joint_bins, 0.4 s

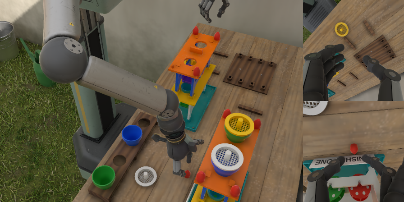R joints 87 58 -124 97 -39 -14 35, 534 -362 64, 26 4 -96, -1 100 4, 36, tips 0 -28 145, 23 103 129, 0 26 146, -23 103 129. L joints 119 53 -124 132 -72 6 30, 400 255 263, 0 0 -100, 70 72 0, 40, tips 0 29 145, 23 -28 147, 0 -28 147, -23 -28 147. Torso joints 771. Base. Camera 679 -890 943, -31 62 -72, 90 44 -1

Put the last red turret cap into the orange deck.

122 127 128 126 135 126 126 74 128 128 128 128 128 128 128 128 128 128 128 128 128 128 128 128 128 128 128 82 128 128 128 128 128 128 128 128 128 128 128 128 128 128 128 128
